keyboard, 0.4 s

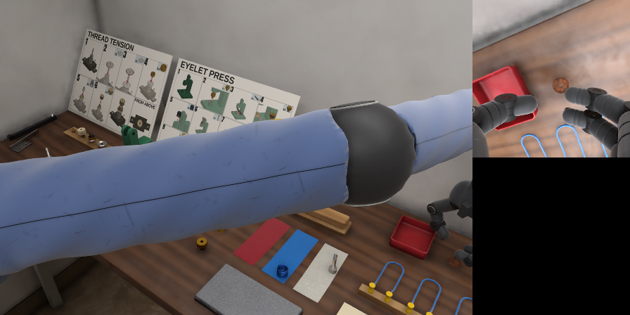R 484 712 646, -5 100 7, 49 8 -87, 33, tips 0 -29 159, 15 26 160, -15 26 160. Base. Camera 763, 0 58 81, 100 0 0

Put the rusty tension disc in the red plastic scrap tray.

> d9 f17 s5 k2 e3 l1 x4 thumb 0 2 0
